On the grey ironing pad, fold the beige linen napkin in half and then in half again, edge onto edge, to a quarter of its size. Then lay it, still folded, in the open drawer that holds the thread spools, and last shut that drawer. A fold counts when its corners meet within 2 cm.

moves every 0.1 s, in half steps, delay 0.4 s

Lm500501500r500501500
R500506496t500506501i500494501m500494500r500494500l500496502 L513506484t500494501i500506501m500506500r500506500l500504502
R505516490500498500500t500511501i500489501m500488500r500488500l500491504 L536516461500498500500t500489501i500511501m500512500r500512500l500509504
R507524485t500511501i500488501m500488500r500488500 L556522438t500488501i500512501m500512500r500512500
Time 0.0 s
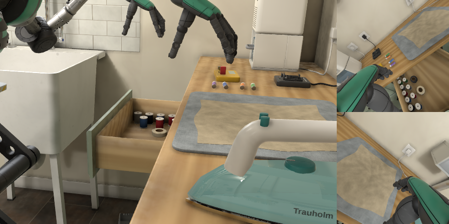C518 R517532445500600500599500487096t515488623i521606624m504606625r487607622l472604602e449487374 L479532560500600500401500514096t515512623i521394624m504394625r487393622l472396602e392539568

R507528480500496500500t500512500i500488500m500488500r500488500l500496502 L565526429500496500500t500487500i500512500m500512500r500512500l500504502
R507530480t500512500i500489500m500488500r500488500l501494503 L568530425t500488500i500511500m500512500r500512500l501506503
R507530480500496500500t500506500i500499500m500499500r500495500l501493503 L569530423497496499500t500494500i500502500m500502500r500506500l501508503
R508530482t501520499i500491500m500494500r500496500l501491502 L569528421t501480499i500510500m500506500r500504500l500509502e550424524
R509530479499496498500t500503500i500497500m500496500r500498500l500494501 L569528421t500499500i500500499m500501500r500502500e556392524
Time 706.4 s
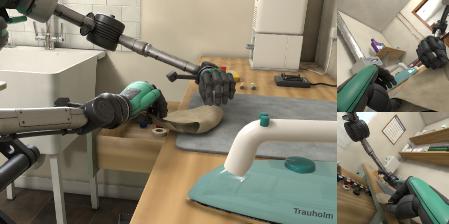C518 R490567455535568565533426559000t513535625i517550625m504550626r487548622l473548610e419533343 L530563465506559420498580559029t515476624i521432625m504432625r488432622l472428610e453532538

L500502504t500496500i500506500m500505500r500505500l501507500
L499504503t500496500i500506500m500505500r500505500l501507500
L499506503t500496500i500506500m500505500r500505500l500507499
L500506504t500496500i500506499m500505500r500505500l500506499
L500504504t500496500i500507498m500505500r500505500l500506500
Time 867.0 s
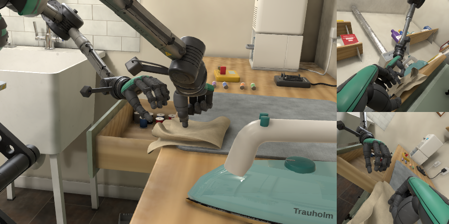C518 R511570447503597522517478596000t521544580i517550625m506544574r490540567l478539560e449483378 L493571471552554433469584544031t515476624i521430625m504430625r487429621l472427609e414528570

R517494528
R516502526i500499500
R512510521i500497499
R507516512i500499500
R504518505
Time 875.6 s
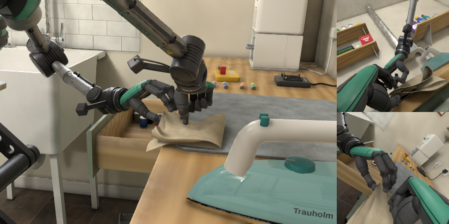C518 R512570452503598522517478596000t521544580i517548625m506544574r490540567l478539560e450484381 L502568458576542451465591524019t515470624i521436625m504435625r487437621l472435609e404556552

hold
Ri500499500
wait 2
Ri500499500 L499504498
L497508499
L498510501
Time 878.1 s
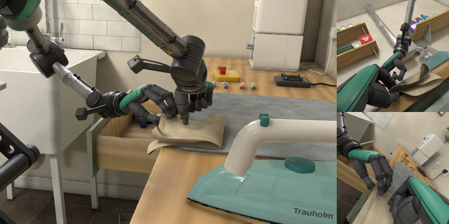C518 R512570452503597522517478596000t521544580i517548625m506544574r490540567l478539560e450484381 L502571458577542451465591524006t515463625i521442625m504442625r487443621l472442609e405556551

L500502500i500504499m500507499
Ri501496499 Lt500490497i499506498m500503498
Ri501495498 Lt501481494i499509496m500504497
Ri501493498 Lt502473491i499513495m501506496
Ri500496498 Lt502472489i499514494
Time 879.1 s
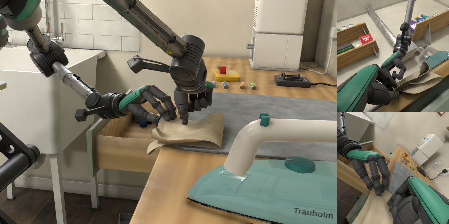C518 R512570452503597522517478596000t521544580i518545623m506544574r490540567l478539560e450484381 L502572459577542451466591524001t515462626i522445627m504447626r487451622l472452609e404556552

Ri500498499
Ri500499499
R500496500 L500500500
R500492500i500500499 L500498500
R502488499 L500496500
R500488500i500501500 L500496500
R500490500 L498496501
R498492501 L496496501
R500494500 L493498503
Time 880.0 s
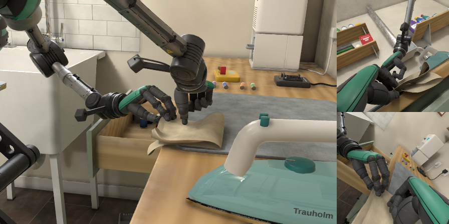C518 R512570452503598522517478596000t521543581i518543623m506544574r490540567l478539560e450483381 L502572458577542451466591524001t516461626i523445627m504446626r487451622l472452609e404556552

R500496500 L491500504
R499498503 L491500504
L491500504
R497500503 L493500503
R497500503 L493500503
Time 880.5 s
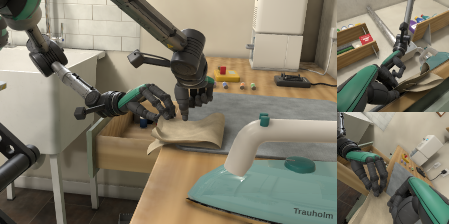C518 R512568452503598522517478596000t521543581i518544623m506544574r490540567l478539560e449482381 L501571459577542451465591524000t516461626i523445627m504446626r487451622l472452609e404555552

R499504503
R501506502 L496500501
R500506500
R500504500
hold
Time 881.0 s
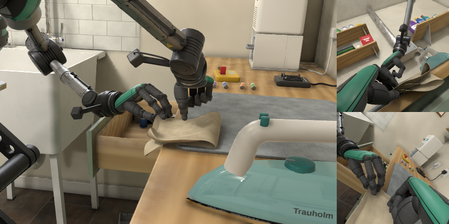C518 R511568453503598522517478596000t521543581i518544623m506544574r490540567l478539560e449482381 L499571460577542451465591524000t516461626i523445627m504447626r487451622l472452609e402555554

hold
R498500501
R498504501
R501506502
R501506502 L499502498
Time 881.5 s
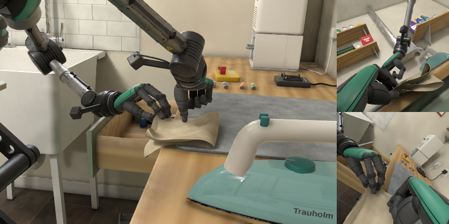C518 R511569453503598522517478596000t521543581i518544623m506544574r490540567l478539560e450483382 L498571460577542451465591524000t516461626i523445627m504447626r487451622l472452609e402554554

R500504500
R500504500 L500502500
Ri500502501 L500502500
R500502500i499502501
Ri499503501
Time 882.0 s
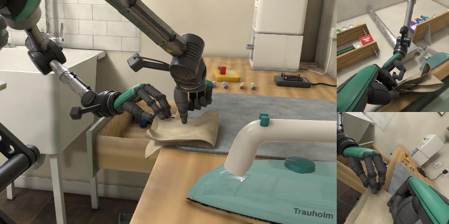C518 R511570453503598522517478596000t521543581i518544623m506544574r490540567l478539560e450483382 L498571460577542451465591524000t516461626i523445627m504447626r487451622l472452609e402554554

Ri499505502
hold
Ri499506502
hold
hold
Ri499504501
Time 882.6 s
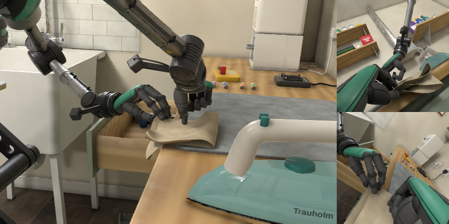C518 R511570453503598522517478596000t521544581i518546624m506544574r490540567l478539560e450484382 L498571460577542451466591524000t516461626i523445627m504446626r487451622l472452609e402554554

hold
L502498499t501480492i498511496m500504497r500499500l500496500
L502496499t500495497i498500499m500496499r500492500l499492501
L502494499t500508499i499491499m500489499r500488500l500483500
L502494499t500511499i499490499m500489500r500486499
L504494499t500512499i500490499m500492500r500490499l501492499
L504494499t500506500i500496500l500495500
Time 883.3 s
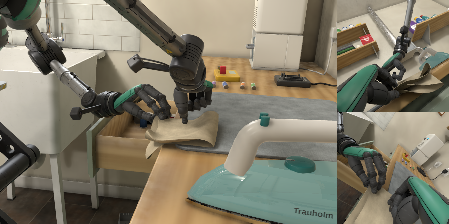C518 R511570453503598522517478596000t521544580i517548625m506544574r490540567l478539560e450484382 L498571460577542451466591524001t516461626i522445627m504446626r487450622l472451609e402555554

L504494499l500497500
L501494497
L500496496t500499500e507498502
L502498493e506500500
L503498490e502506495
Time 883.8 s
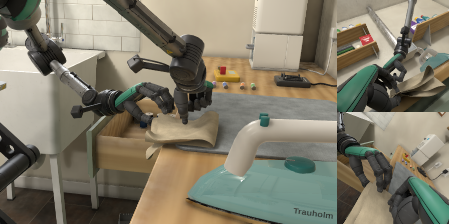C518 R511570453503598522517478596000t521544580i517548625m506544574r490540567l478539560e450484382 L499570459576542451465591524024t515473624i521434625m504434625r487434621l472433609e402555553

L500500489
L500500487
L500500487
L500500489
L500500489
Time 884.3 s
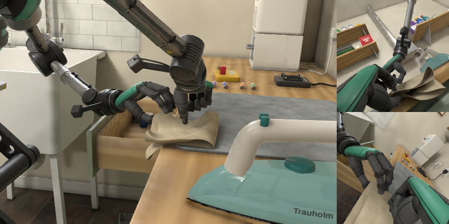C518 R511570453503598522517478596000t521544580i517548625m506544574r490540567l478539560e450484382 L500569458577542451465591524023t515472624i521434625m504434625r487434621l472432609e403555553

hold
hold
hold
hold
L504500505
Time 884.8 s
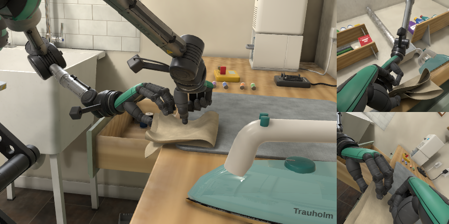C518 R511570453503598522517478596000t521544580i517548625m506544574r490540567l478539560e450484382 L499569454577542451465591524023t515472624i521434625m504434625r487434621l472432609e403558550

Ri499505501 L507500508
L511500511
L511500511
L509500512
L508502510
Ri499506501
hold
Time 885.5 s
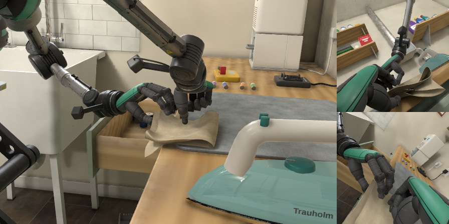C518 R511570453503598522517478596000t521544580i517548625m506544574r490540567l478539560e450484382 L501569456576542451465591524023t515472624i521434625m504434625r487434621l472432609e404557551

hold
Lt499500500
hold
Ri499506501
hold
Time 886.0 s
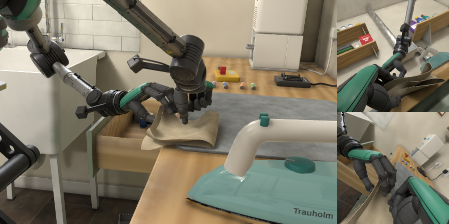C518 R511570453503598522517478596000t521544580i517548625m506544574r490540567l478539560e450484382 L502570458577542451466591524023t515472624i521434625m504434625r487434621l472432609e405556552

Ri499507501 Lt500496500i500504500m500503500r500503500l500504500
Lt500495500i500505500m500505500r500505500l500505500
L499500503t500495500i500506500l500505500
Ri499507501 Lt500495500i500506500m500505500r501505500l500506500
Ri499506501 L499500503t500495500i500506500m500505500r500505500l500505500
Ri499506501 L498502501t500495500i500506500m500505500r500505500l500506500
Ri499506501 L498504501t500494500i500506500m500505500r500505500l500506500
Ri499507501 L498504501t500494499i500507499m500505500r500505500l500506500
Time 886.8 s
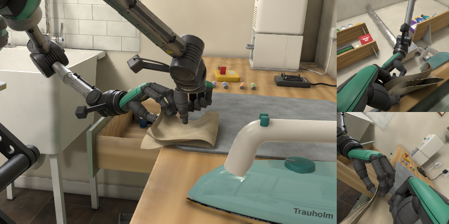C518 R511570453503598522517478596000t521544580i517549625m506544574r490540567l478539560e450484382 L502570458577542451465591524015t515468625i521439626m504438625r487438621l472436609e405556552

L499504503t500493499i500508498m500505500r500505500l500506500
L499504503t500491499m500505500r500505500l501505500
L498504501t500496499i499503499m500506499r500505500
Lt500493498i499504499m500502499r500504500
Lt501485495i499509497m500504497
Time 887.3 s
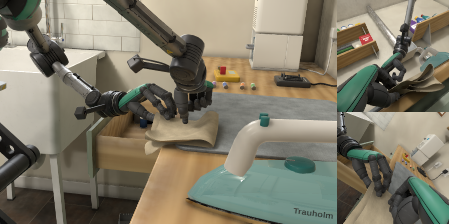C518 R511570453503598522517478596000t521544580i517549625m506544574r490540567l478539560e450484382 L502570458576542451465591524002t515464625i522446626m504446626r487447622l472447610e405556552

Lt502477492i499512495m500506496
Lt502472489i498514494m500507496
Lt502473490
hold
hold
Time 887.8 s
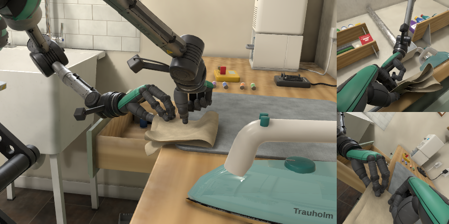C518 R511570453503598522517478596000t521544580i517550625m506544574r490540567l478539560e450484382 L501571458577542451466591524002t515464626i522448626m504448626r487452622l473451609e404556552

R500480500
R499456496
R494430483506500500500i500502500
R485420467510500498500i500498500
R472420442516500496500i500498499
R459430424520502497500
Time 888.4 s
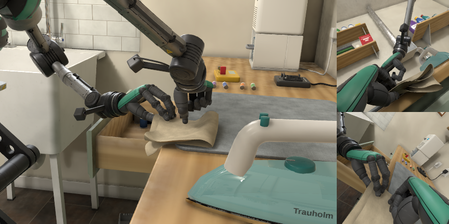C518 R511569453503598522517478596000t521544580i517551625m506544574r490540567l478539560e450483382 L501571458577542451466591524001t514463626i520447626m503448626r487451623l473451609e404556552

R451446414522504496500i500499500
R448458413520504497500i500497499
R450468418518504497500i500499500
R455472427516502498500
R462478439513502500500
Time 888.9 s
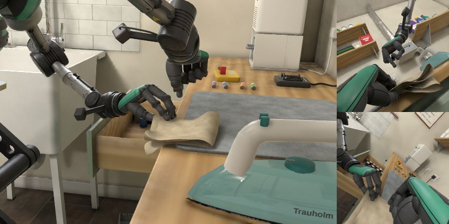C518 R507552445505595530517470594000t521544580i517548624m506544574r490540567l478539560e441472366 L501571459577542451466591524001t514463626i520447626m503447626r487451623l473451609e404555552

R471484451511502500500
R483490472
hold
hold
hold
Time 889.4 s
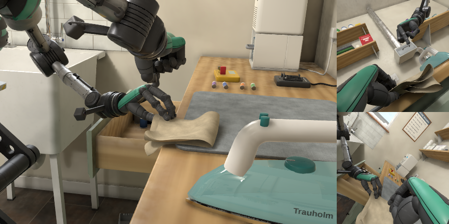C518 R494541424510588546520453586000t521544580i517548625m506544574r490540567l478539560e424473343 L501571458577542451466591524001t514463626i520447626m503447626r487451623l473451609e404555552

hold
hold
R501498497
hold
hold
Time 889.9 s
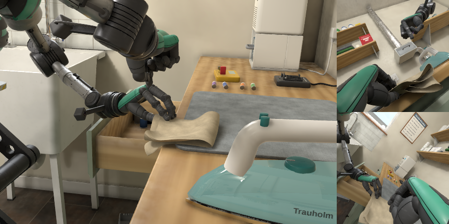C518 R492540421510587549520450584000t521544580i517548625m506544574r490540567l478539560e420473340 L501571458577542451466591524001t514463626i520447626m503447626r487451623l473451609e404556552

hold
Lt503473489i499515494e492506495
Le474518482
L501500502e459526471
R500500500 Le455528466
Le459526464
L501502502r501505498e464524467
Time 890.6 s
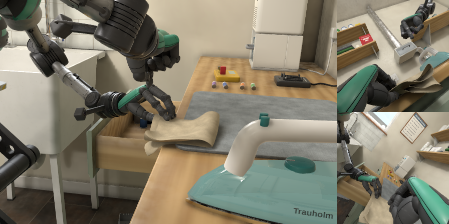C518 R492540420510587549520450584000t521544580i517548625m506544574r490540567l478539560e420473340 L501571458577542451466591524001t514463626i520447626m503447626r487451623l473451609e404556552

L503496501503500501500e468520467
L504482500504500505500e469518469
L506464500506502511500e470516464
L506452500510504515500e468522450
L507442502515506518500e471528430
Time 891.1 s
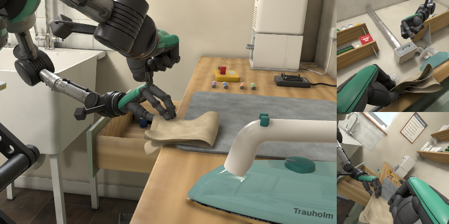C518 R492540420510587549520450584000t521544580i517548625m506544574r490540567l478539560e421473341 L501571458576542451466591524001t514463625i519447626m503448626r487451623l473451609e394562544

L505444502519508521500i501516494e486530422
L505448502520508525500
L505452502521510526500
L505452502521512528500
L505454502521512528500
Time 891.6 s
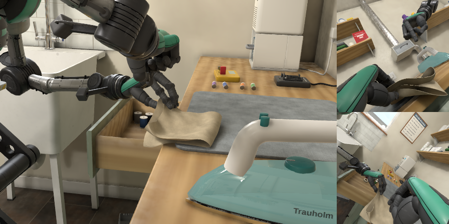C518 R492540420510587549520450584000t521544580i517548625m506544574r490540567l478539560e421473341 L502564458571551452459586530000t514462625i519447626m503448626r487452622l473451609e387568532

L504456500521510526500
L504458499519510523500
L504466499518508519500
L502482499
L500494500
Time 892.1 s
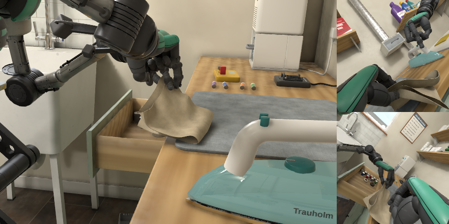C518 R492540420510587548520450584000t521544580i517548625m506544574r490540567l478539560e420473341 L503551459553573458444568548000t515463626i523447626m503448626r487452622l473451609e398572521

Le500502494
hold
hold
hold
hold
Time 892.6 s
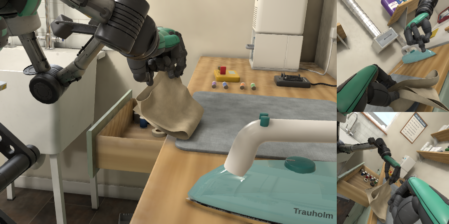C518 R492540420510587548520450584000t521544580i517548625m506544574r490540567l478539560e421473340 L503544459539586466438551559000t515463626i523447626m503448625r487452622l473451609e413569522

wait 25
L501480497508502505500
L502462493517506511500
L503446490525508514500
L503440490528508517500
L501436497530508517500
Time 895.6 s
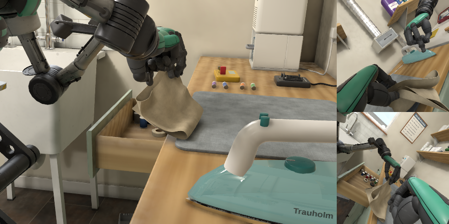C518 R492540420510587549520450584000t521544580i517548625m506544574r490540567l478539560e420473341 L503544459539586466438552559000t515463626i523447626m503448625r487452622l473451609e413569522

L496438508530510517500t502473489
L488444526526508514500
L483450541521508509500e550440530
L479460553517506506500e528442564
L478468562514506503500e513444581
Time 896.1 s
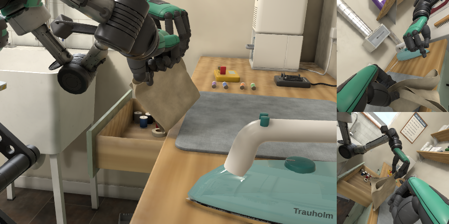C518 R492540420510587548520450584000t521544580i517548625m506544574r490540567l478539560e420473341 L504533459528594481436533570000t515463626i523447626m503448625r487452622l473451609e437558520

L476476567512504504500e497452584
R500500500 L477484569510504503500e484456587
L477492569507502502500e468460591
L477502570505500502500e452464593
L477506570e442470584
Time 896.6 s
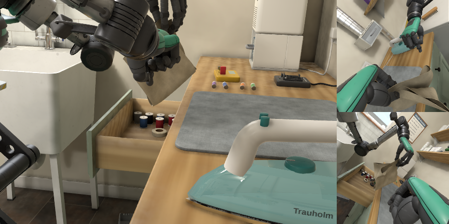C518 R492540420510587549520450584000t521544580i517548625m506544574r490540567l478539560e421473341 L499520470518598501439511579000t515463626i523447626m503448625r487452622l473451609e449543530

L479510570503500501500e437484566
L479514570e439500548
L481514569504500500500e441508537
L480516572e445514525
L481514569504500500500e450520515
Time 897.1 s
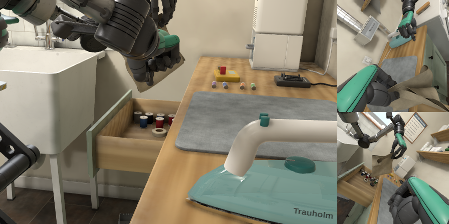C518 R492540420510587549520450584000t521544580i517548625m506544574r490540567l478539560e421473340 L493518489517598506440505580000t515463626i523447626m503448625r487453622l473451609e439533553

L482514565e456520508
L482510556505498502500e458508514
L487510545e462498519
L491506533e473500512
L494504519
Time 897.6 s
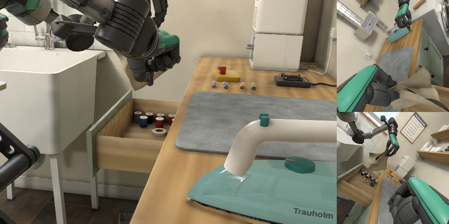C518 R492540420510587549520450584000t521544580i517548625m506544574r490540567l478539560e421473340 L487522507517598508440504580000t515463626i523447626m503448625r487453622l473451609e424536562

hold
hold
hold
hold
hold
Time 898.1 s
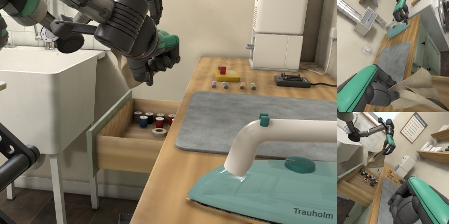C518 R492540420510587549520450584000t521544580i517548625m506544574r490540567l478539560e421473341 L484524517516598510440502580000t515463626i523447626m503448625r487453622l473451609e416538564

L500510517500508500500
L501522536502514499500
L500530551500518500500e465514503
L500534558500522500500e462506506
L502534561502524499500
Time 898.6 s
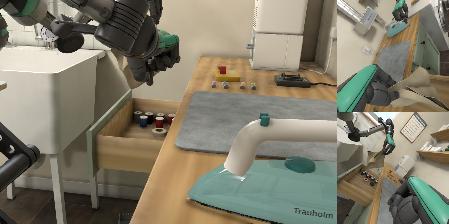C518 R492540420510587548520450584000t521544580i517548625m506544574r490540567l478539560e421473341 L484524517516598511440501580000t515463626i523447626m503448625r487453622l473451609e416538565

L502536561502524499500e474504504
L500538558503522501500e472494511
L500538558503522501500e478494508
L500544551502520499500e483504500
L500554540500516500500
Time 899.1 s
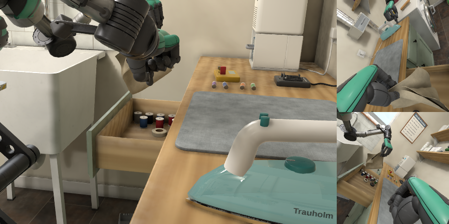C518 R492540420510587549520450584000t521544580i517548625m506544574r490540567l478539560e421473341 L484531530518598508454501589000t516463626i523447626m503448625r487453622l473451609e409541564

L499560526500510500500
L499564515503506501500
L499568509502506499500
L500568506
L500568504500504500500
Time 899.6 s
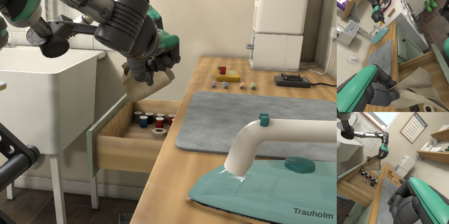C518 R492540420510587549520450584000t521544580i517548625m506544574r490540567l478539560e421473341 L485543543519598505472501596000t516463626i523447626m503448625r487453622l473451609e403542564

L500568504
L501564497500504500500
L503562486500504500500
L508546465
L510532447
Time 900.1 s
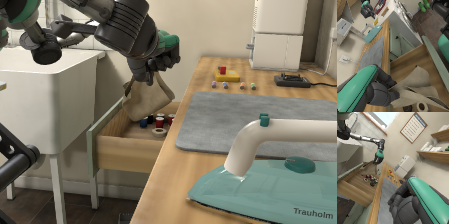C518 R492540420510587548520450584000t521544580i517548625m506544574r490540567l478539560e421473340 L485561546519598504477500597000t516463626i523447626m503448625r487453622l473451609e398548561

L513524437
L512522436
L513524437
L514528439
L511532445
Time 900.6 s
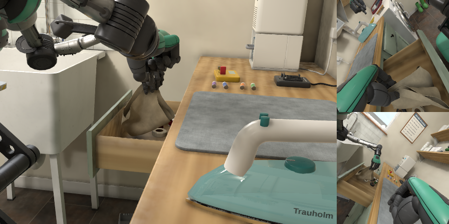C518 R492540420510587548520450585000t521544580i517548625m506544574r490540567l478539560e421473341 L487575540519598504479500598000t516463626i523447626m503448625r487453622l473451609e396552557

L510532452
L509526460
L506522470
L503512484
L500504494
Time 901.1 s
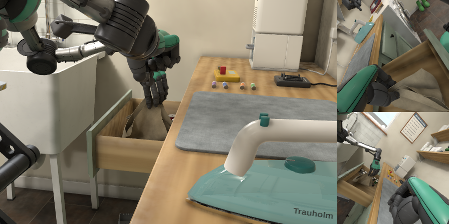C518 R492540420510587548520450585000t521544580i517548625m506544574r490540567l478539560e421473341 L490582524519598504479500598000t516463626i523447626m503448625r487453622l473451609e398555554

hold
hold
hold
hold
hold
